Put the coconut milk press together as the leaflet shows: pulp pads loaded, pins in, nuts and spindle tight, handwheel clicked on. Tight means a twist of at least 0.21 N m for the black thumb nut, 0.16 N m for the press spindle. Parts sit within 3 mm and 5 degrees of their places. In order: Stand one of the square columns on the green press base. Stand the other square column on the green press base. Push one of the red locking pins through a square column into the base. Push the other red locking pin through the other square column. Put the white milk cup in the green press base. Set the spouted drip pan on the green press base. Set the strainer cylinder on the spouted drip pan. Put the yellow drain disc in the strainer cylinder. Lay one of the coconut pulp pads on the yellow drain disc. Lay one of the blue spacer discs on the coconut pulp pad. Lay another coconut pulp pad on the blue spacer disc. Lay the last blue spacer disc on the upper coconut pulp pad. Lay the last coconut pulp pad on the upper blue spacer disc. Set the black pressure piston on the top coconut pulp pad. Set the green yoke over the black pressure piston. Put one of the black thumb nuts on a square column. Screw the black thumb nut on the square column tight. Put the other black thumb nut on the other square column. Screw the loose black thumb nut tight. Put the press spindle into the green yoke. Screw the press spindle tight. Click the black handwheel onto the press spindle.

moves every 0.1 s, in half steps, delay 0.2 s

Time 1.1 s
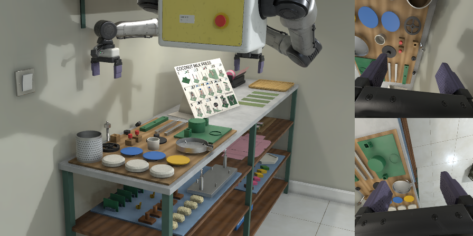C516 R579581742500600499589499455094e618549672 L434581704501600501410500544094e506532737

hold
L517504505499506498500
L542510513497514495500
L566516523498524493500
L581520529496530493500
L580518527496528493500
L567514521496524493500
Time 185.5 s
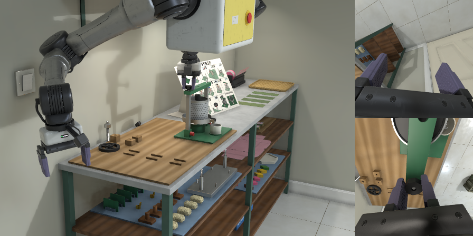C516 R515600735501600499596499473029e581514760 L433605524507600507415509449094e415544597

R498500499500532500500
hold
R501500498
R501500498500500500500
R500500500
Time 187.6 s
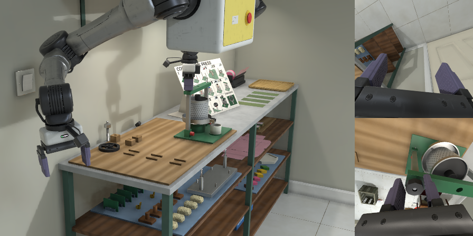C516 R516600736501600501495499600038e581514760 L433605524507600507415510449094e415544597

R500500500500390500500
R500498500500392500500e493494502
R500500500500392500500
R500500500500390500500
R502502499500390500500
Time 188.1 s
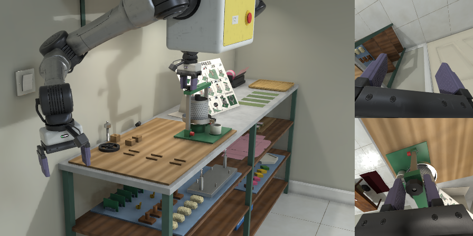C516 R515600737500600502411499545038e581513760 L433605524507600507415510449094e415544597

R500500500500390500500
R500498500500390500500
R500498500500392500500
R500500500500392500500
R499500502500390500500
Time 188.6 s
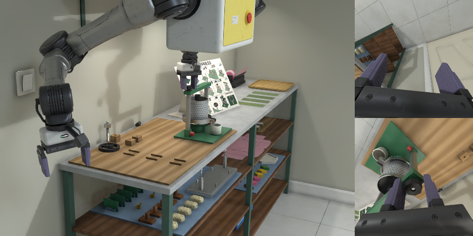C516 R514600736499600501416499445038e580513760 L433605524507600507415510449094e415544597

R499500502500390500500
R500500500500398500500
R500500500500432500500
R500500500500468500500
R500500500
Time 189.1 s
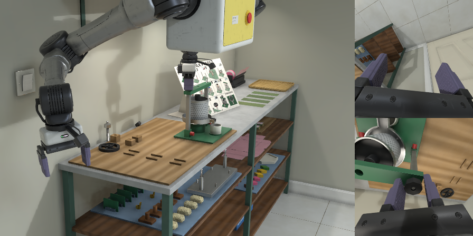C516 R514600735499600499499499400038e580513760 L433605524507600507415510449094e415544597

hold
R500500500500500500483
hold
hold
hold
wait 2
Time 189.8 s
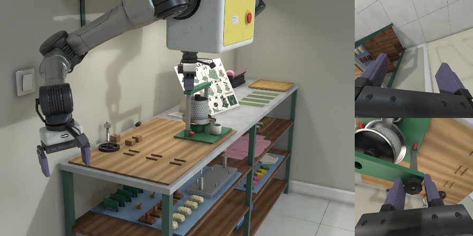C516 R514600735499600499507499400035e580513760 L433605524507600507415510449094e415544597

R500500500500508500500
R500500500500546500500
R500500500500588500500
R501500498500606500500
R501500498500608500500
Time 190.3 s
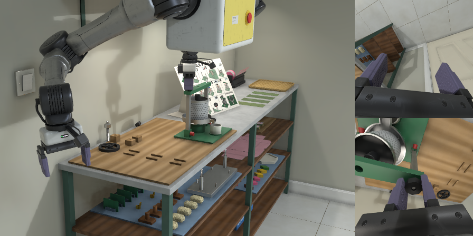C516 R514600735499600500492499400029e580513760 L433605524507600507415510449094e415544597

R500500500500610500500
R498500499500610500500
R499500498500610500500
R501500498500608500500
R500500500500610500500
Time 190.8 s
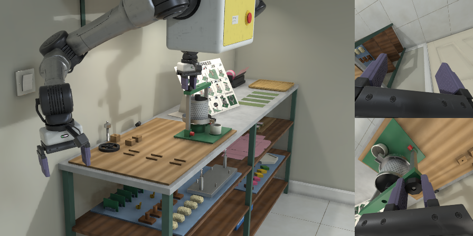C516 R514600736499600501410500456029e581513760 L433605524507600507415510449094e415544597

R500500500500610500500
R501500498500610500500
R501500498500608500500
R500500500498608499500
R498500499498610501500
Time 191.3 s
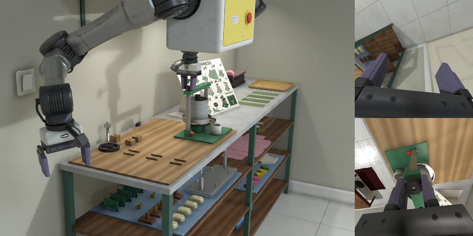C516 R515600737500600502417499556029e581514760 L433605524507600507415510449094e415544597

R499500498500610500500e495496503
R499500498500610500500
R498500499498610501500
R500500500499610502500
R501500498499608502500
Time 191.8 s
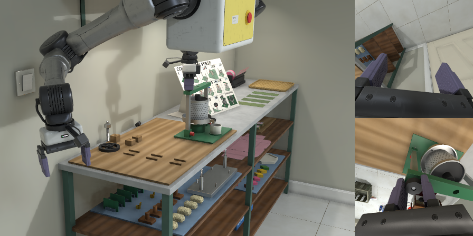C516 R516600736502600501507499600029e580514760 L433605524507600507415509449094e415544597

R499500498499608502500
R498500499499610502500
R500500500499610502500
R500500500499610502500
R500500500499608502500
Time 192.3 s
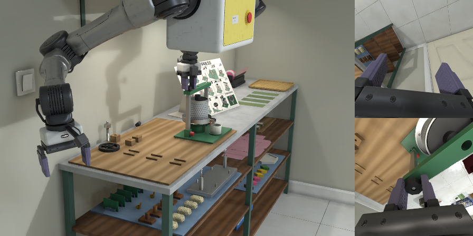C516 R516600735502600500590499544029e581514760 L433605524507600507415510449094e415544597

R498500499499608502500
R498500499499604502514
R498500499499570502509
R500500500500532500500
R500500500500510500500
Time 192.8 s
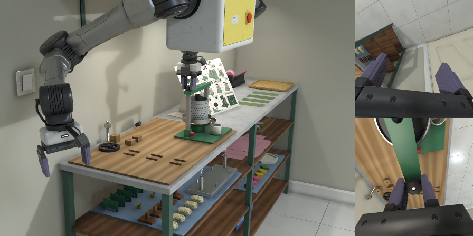C516 R515600734500600499584499446029e581514760 L433605524507600507415510449094e415544597

hold
hold
hold
hold
hold
R500500500500454500500
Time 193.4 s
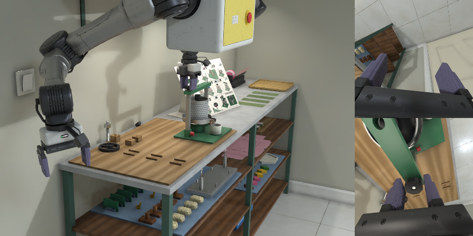C516 R514600734500600499576499435038e581514760 L433605524507600507415510449094e415544597

R500500500500406500500
R500500500500392500500
R500500500500392500500
R500500500500390500500
R500500500500390500500
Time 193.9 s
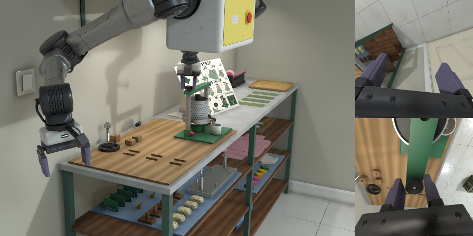C516 R515600735500600499600499495038e581514760 L433605524507600507415510449094e415544597

R500500500500390500500
R500500500500392500500
R500500500501392498500
R500500500501390498500
R500500500500390500500
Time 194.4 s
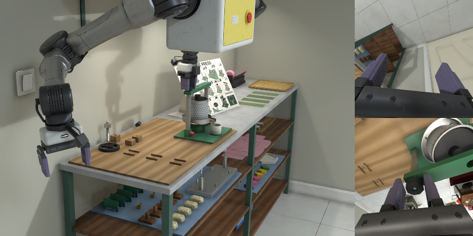C516 R516600735501600500555499584038e581514760 L433605524507600507415510449094e415544597

R500500500500392500500
R500500500500390500500
R500500500500390500500
R500500500500392500500
R500500500500392500500
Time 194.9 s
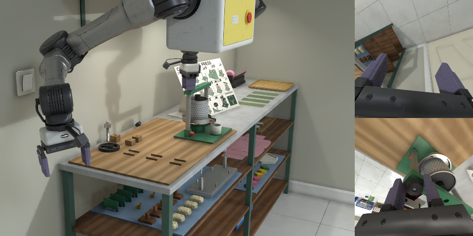C516 R515600736501600501454499589038e581514760 L433605524507600507415509449094e415544597

R500500500500390500500e495494503
R500500500500390500500
R499498502500390500500
R502500501500390500500
R500500500500392500500
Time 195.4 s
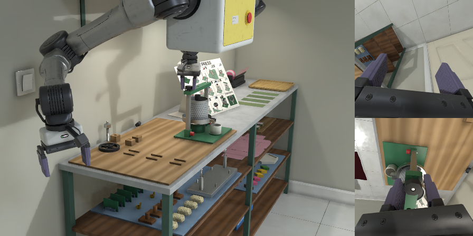C516 R514600737499600501400499505038e580513760 L433605524507600507415510449094e415544597

R500500500500392500500
R500500500500390500500
R500500500500390500500
R500500500500392500500
R500500500500398500500
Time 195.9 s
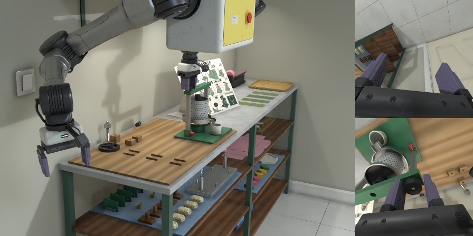C516 R514600736499600500446499416038e580513760 L433605524507600507415510449094e415544597

R500500500500432500500
R500500500500468500500
hold
R500500500500498500500
hold
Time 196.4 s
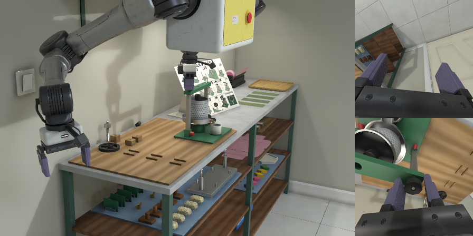C516 R514600735499600499507499400038e580513760 L433605524507600507415510449094e415544597

R500500500500500500483
hold
hold
hold
hold
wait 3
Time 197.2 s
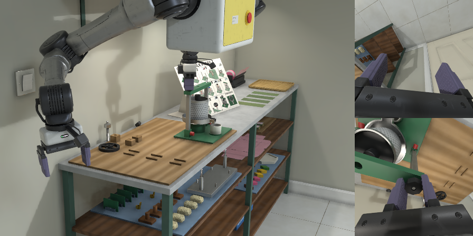C516 R514600735499600499508500400030e580513760 L433605524507600507415510449094e415544597

R500500500500526500500
R500500500500570500500
R500500500500600500500
R501500498500608500500
R501500498500608500500
R500500500500610500500
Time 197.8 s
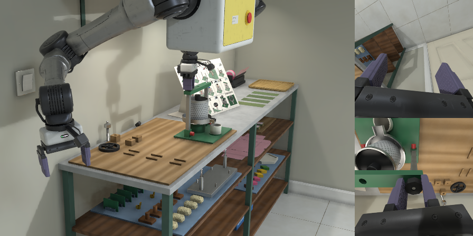C516 R514600736499600500463499407029e580513760 L433605524507600507415510449094e415544597

R500500500500610500500
R498500499500610500500
R499500498500610500500
R499500498500608500500
R501500498500608500500
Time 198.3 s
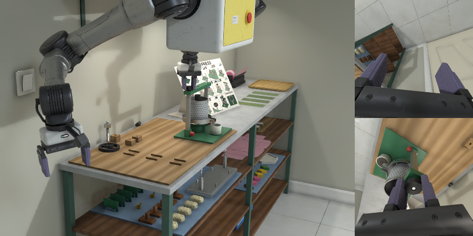C516 R514600737499600502401499486029e581514760 L433605524507600507415510449094e415544597

R500500500498610499500
R500500500498610501500
R501500498500610500500e493496502
R501500498500610500500
R498500499500610500500
